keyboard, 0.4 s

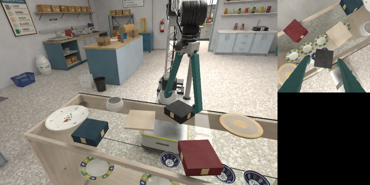R 209 419 640, 0 100 0, -60 0 80, 165. Camera 502, -2 48 88, 100 4 0

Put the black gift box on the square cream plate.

> a4 f37 w2 x40
